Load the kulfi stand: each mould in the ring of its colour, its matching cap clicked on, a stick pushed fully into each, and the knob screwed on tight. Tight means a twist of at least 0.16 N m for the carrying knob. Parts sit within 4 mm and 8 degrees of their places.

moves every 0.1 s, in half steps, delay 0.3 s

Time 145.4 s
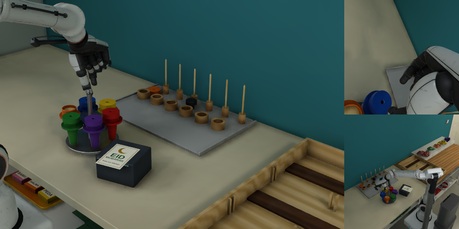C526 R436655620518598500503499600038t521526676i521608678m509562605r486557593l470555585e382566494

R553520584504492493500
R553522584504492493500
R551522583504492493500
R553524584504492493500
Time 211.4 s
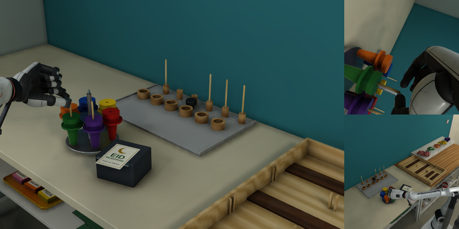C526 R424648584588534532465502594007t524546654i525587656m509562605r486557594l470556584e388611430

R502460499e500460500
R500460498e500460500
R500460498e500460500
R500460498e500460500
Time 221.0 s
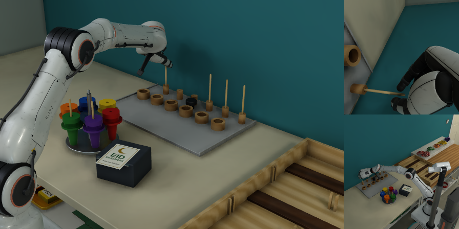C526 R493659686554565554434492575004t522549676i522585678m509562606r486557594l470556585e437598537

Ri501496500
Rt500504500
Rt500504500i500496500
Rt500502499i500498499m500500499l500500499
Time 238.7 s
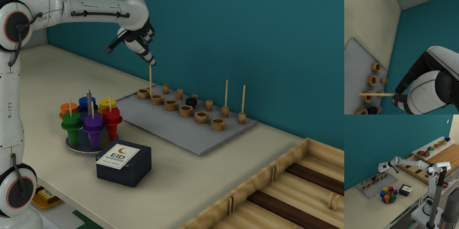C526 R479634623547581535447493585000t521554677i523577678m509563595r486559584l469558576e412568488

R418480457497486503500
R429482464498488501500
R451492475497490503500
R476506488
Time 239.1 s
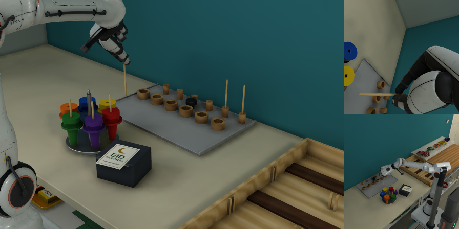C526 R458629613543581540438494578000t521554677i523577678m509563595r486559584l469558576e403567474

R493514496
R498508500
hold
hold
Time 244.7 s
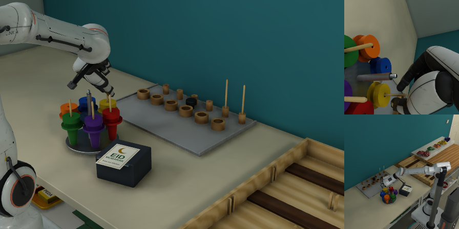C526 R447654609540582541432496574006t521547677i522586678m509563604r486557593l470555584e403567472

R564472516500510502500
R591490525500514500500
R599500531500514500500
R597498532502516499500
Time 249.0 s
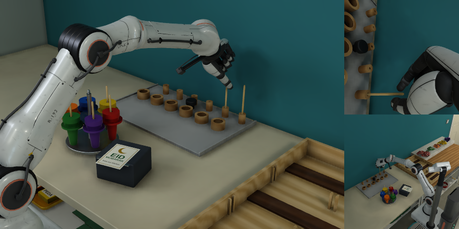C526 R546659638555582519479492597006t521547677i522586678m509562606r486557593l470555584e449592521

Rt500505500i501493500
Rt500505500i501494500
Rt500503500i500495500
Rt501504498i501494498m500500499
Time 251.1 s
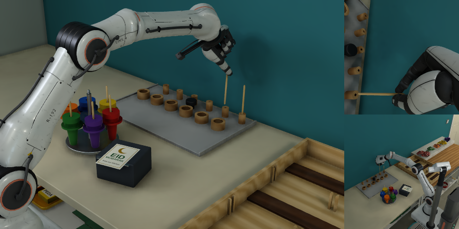C526 R545646638555582519479492597000t521554677i523577678m509563594r486559584l469558576e448590520

R413478478500488502500
R400484473500486502500
R394480471500486502500
R395482474498486501500
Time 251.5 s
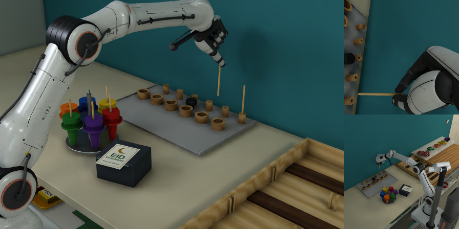C526 R537639636554581521474492596000t521554677i523577678m509563594r486559584l469558576e442585515

R397486476498486501500
R399490477498486501500
R399490475499486504500
R401492475499486504500
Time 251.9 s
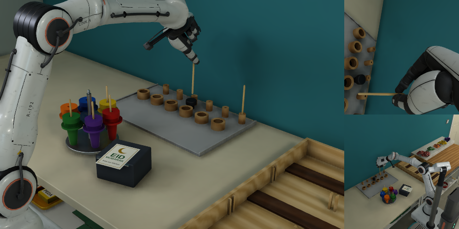C526 R514635631552581527464492593000t521554677i523577678m509563594r486559584l469558576e429575504

R405492476497486503500
R403490476498486501500
R399486475498486501500
R395486474497484503500
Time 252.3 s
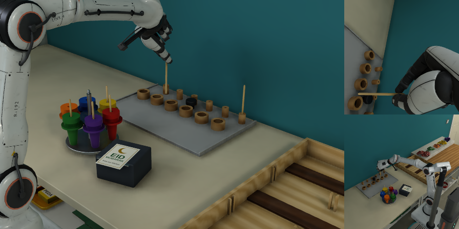C526 R489633626549581533454492588000t521554677i523577678m509563594r486559584l469558576e415569491

R397488474499486504500
R399488475500486502500
R398486472500486502500
R397486474497486503500
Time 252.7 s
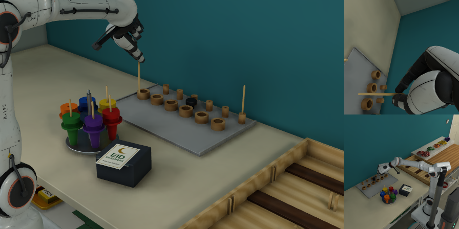C526 R469630622545581537446493584000t521554677i523577678m509563594r486559584l469558576e409567483

R399488477497486503500
R414490481500486502500
R428494482500488502500
R458504487t502506498i500496499
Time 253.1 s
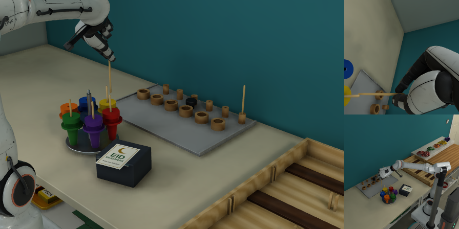C526 R446628616541581541438492578000t521554677i523577678m509563594r486559584l469558576e402568471

R483512494
R496510499499498504500
hold
hold
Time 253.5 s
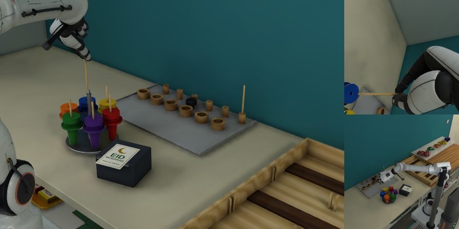C526 R431627613539581544432493573000t521554677i523577678m509563594r486559584l469558576e401568464

hold
hold
hold
hold
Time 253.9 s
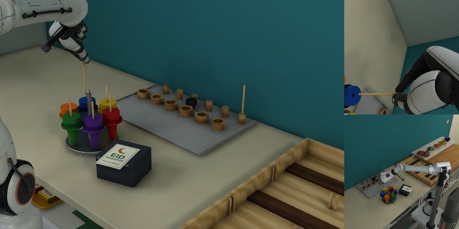C526 R430628613537582544432492573000t522555676i523578679m509563594r486559584l469558576e401568464

R502500499
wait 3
R501506494500500498500
R504514493t500504499i501494498
R503516495500500498500
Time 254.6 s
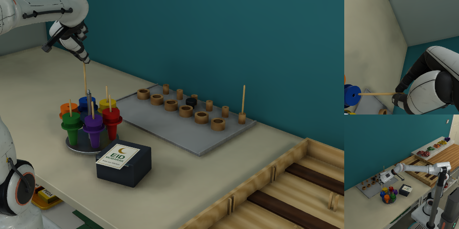C526 R430628613537582544432492573000t522555676i523578679m509563594r486559584l469558576e401568464

R502516499
R500514500
R500510498
R500504498
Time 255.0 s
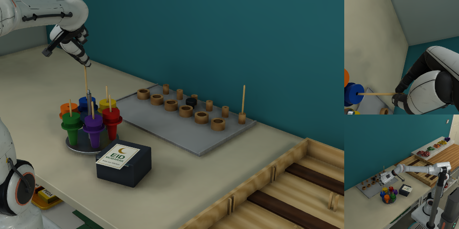C526 R431631612538581544432493573000t522555677i523578679m509563594r486559584l469558576e401568464

hold
hold
hold
R500510498
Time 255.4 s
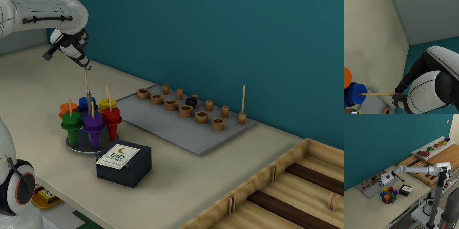C526 R431634612538581544432493573000t522555677i523578679m509563594r486559584l469558576e401568464

R500522498
R500536498
R500544498
R500550498
R502552499
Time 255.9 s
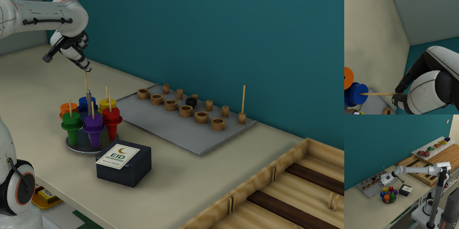C526 R430637613538581544432493573000t522555677i523578679m509563594r486559584l469558576e401568465

R502548499
R500538498
R500526498
R500518498
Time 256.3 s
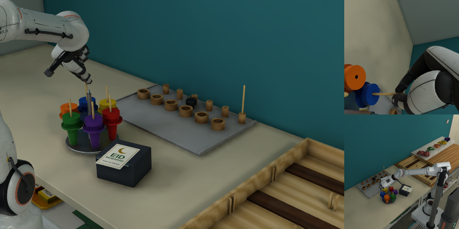C526 R431647613538581544432493573000t522555677i523578679m509563594r486559584l469558576e402568467

R501508496t499505498
hold
R500500498
Rt500504499i500496499m500500501l501500501
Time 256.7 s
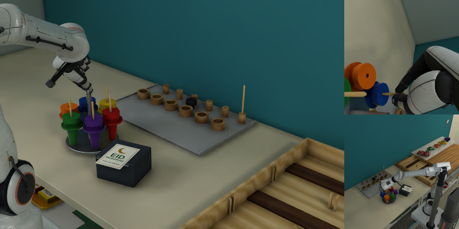C526 R431653613538581544432493573000t522555677i523578678m509563594r486559584l469558576e403568469

Rt500503499i500497499
Rt500501500i500499500l500500501
Rt500499500i500500499m500500499l500500499
Rt500498500i500501500m500500499l500500499
Rt500498500i500502500
Rt500498500i499503500
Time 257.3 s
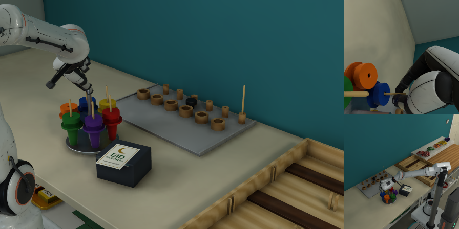C526 R431654612538581544432493573000t521554676i523578679m509563595r486559584l469558577e403568469

Rt500495500i499507500m500500502r500500502l500500501
Rt501495500i499507500m500500503r500498504l500499502
Rm500502505r500497505
Rm500501505r500498505l500500502
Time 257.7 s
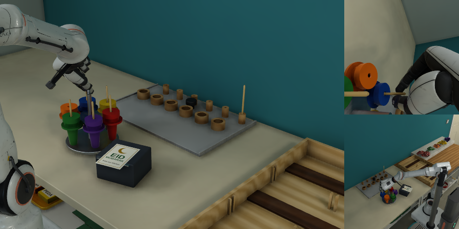C526 R431654612538581544432493573000t520552676i523580678m509563594r486559584l469558576e403568469

Rm500500503l501500502
Rm500500503r500500503l501500502
Rm500500503r500500503l501500502
Rr500501502l500500502
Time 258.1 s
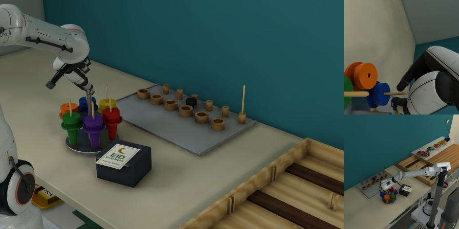C526 R431654612538581544432493573006t521547676i522586678m509564600r486556590l469557578e403568469

Rm500499502r500501502l500500502
R500498498m500499502l500500502
R500488498l500500502
R501476496m500499502
R510454500500502500500l501499501
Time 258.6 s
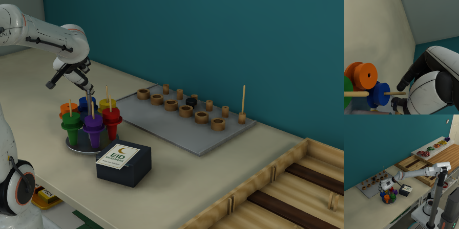C526 R431654612538581544432493573006t521547676i522586678m509563604r486557594l469557582e403568469

R525438506500506500500l501499501
R556448508498512501500l501499501
R587470507498518501500
R603488507500522502500l500500501
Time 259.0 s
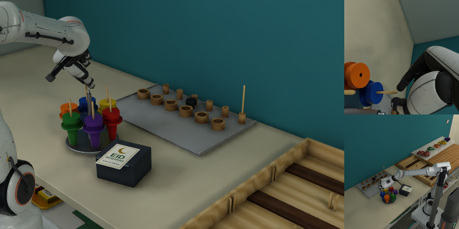C526 R432647613539581544432493573006t521547676i522586678m509562606r486557594l469556583e402568467

R609498509501522502500
R609504509500522500500
R609508511500524500500
R606506512500524500500
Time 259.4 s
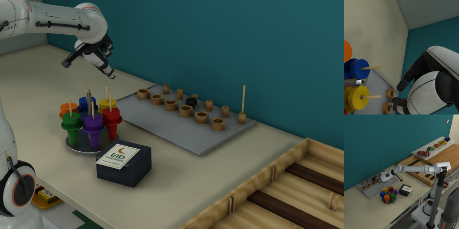C526 R454641615543583537445492583006t521547676i522586678m509562606r486557594l470556585e404567474

R604504512500522500500
R604506514500522500500
R606508514500524500500
R606508514502524499500
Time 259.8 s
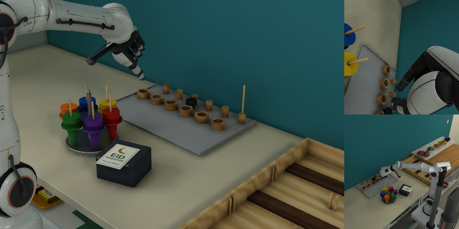C526 R475643617546584529458492590006t521547676i522586678m509562606r486557594l470556585e408567482

R606506512502522499500
R600504511500522500500
R601502509500524498500
R603500509502524499500
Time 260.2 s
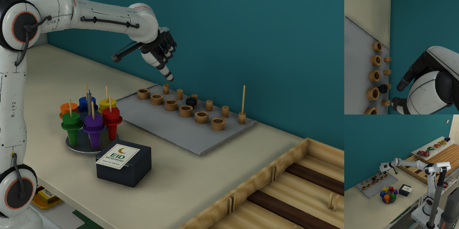C526 R502645620549585520476492597006t521547676i522586678m509562606r486557594l470556585e419570495

R602500511502522499500
R606500512500522498500
R608500513500522498500
R608500515500522498500
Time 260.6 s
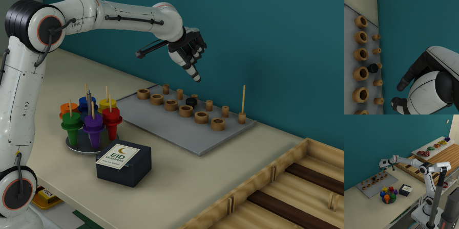C526 R522645622550586512491492599006t521547676i522586678m509562606r486557594l470556585e427574502

R605500516502520499500
R594506511502518499500
R573512504500516498500
R543516502501510496500
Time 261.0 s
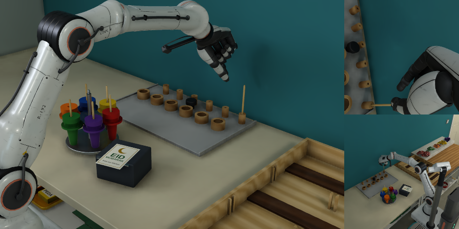C526 R548646625550587501509493599006t521547676i522586678m509562606r486557594l470556585e444586516

R518516500
R504508499
R498502500
hold
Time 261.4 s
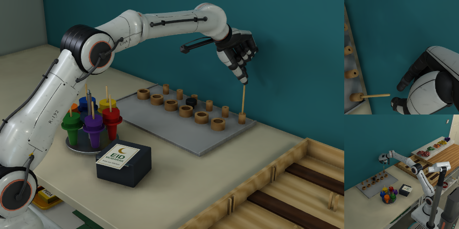C526 R559649625549587497517493598006t521547676i522586678m509562606r486557594l470556585e450592520

R498498500500500500500
R499498498
hold
R499500498
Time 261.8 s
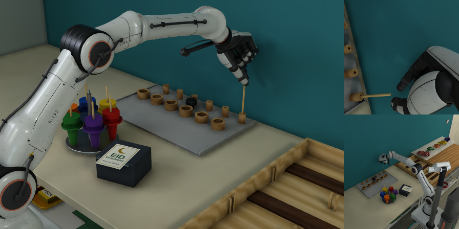C526 R559650625550586498517492598006t521547676i522586678m509562606r486557594l470556585e450592520

R499506498
R498516500
R498528500
R498538500
R499534498
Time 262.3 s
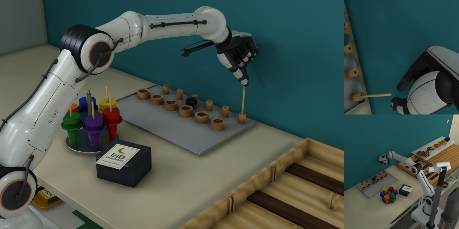C526 R559651625550586498517493598006t521547676i522586678m509562606r486557594l470556585e450592520

R499522498
hold
R498500500
hold
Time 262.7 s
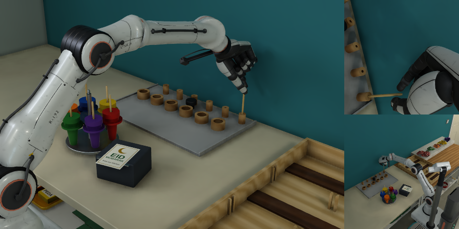C526 R559658625550587498517493598006t521547676i522586678m509562606r486557594l470556585e450593521

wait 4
R499498498
hold
hold
Rt500502500i501496500
Rt500504500i501494500
Ri501494500
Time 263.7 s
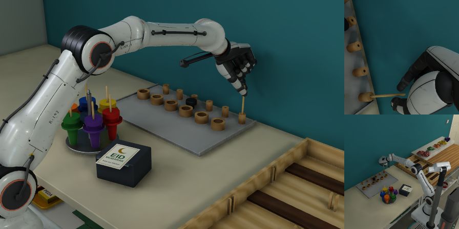C526 R559660626550586498517493598006t521547676i522586678m509562606r486557594l470556585e450593521

Rt500504500i501494500
Rt499503500i500494500
Rt499503500i500494500
R499498498t500504500
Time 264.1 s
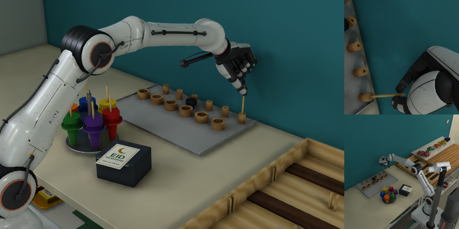C526 R559660626550586498517493598000t522551676i523580679m509562606r486557594l470556585e450593521

Rt501502499i501496498m500500499r500500499l500500499
R499496498t501505498i501494497m500500496r500500496l501500496
R499488498m500499495
R498476500t501507499i501493499m500500495r500500496l501501496
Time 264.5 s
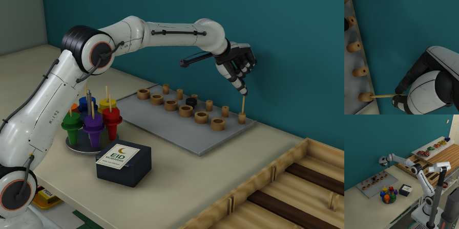C526 R559659625550586498517493598000t521553677i523576679m509562606r486557594l470556585e450593521

R500460500m500500495r500500496l500501496
R502450500m500500495r500500496
R500456498
R499472498m500501497r499501498l500501498
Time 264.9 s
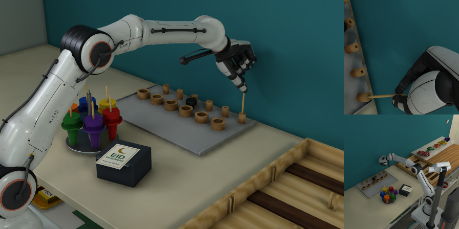C526 R559655626550586498517493598000t521553677i523576679m509562599r486557589l470557579e450593521

R499486498
Ri500496499m500501498r499502498
hold
hold
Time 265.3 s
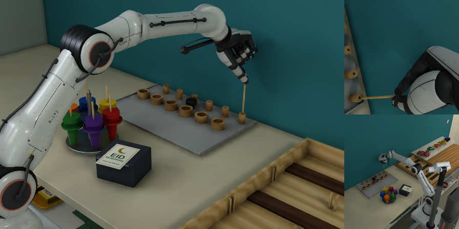C526 R559649626550586498517493598000t521552677i524574679m509563595r486557585l469558577e450592520

R497488497
R489476495502498500500
R464472489502490500500
R437474480500484500500
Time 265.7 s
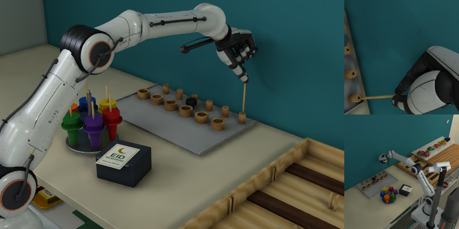C526 R559648626550586498517493598000t521553677i523575679m509563594r486558584l469558576e450592520

R413470476500478500500
R397468476500474502500
R392470477500474502500
R394472478500474502500
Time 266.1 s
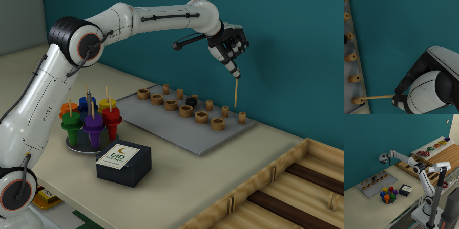C526 R549643624551586503508492599000t521553677i523575679m509563594r486558584l469558576e445586516

R399472477497474503500
R401472475497472505500
R397470476499472504500
R394468478499474504500
